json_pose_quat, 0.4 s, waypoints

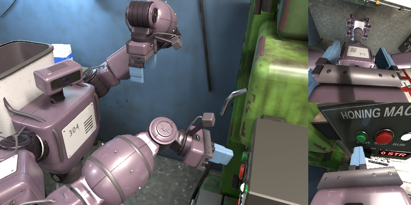R 676 -137 1442, 90 25 -35, 27 -96 0, 0. L 388 37 1553, 0 0 -100, 0 -100 0, 94. Camera 693 -673 1925, -30 79 -53, 94 35 -1
{"right": {"position": [0.676, -0.137, 1.442], "rotation": [0.076, -0.813, -0.110, -0.567], "gripper": 0.000}, "left": {"position": [0.388, 0.037, 1.553], "rotation": [0.001, 1.000, 0.001, 0.000], "gripper": 0.094}}

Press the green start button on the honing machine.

{"right": {"position": [0.603, -0.151, 1.463], "rotation": [0.076, -0.812, -0.110, -0.569], "gripper": 0.056}, "left": {"position": [0.387, 0.036, 1.553]}}
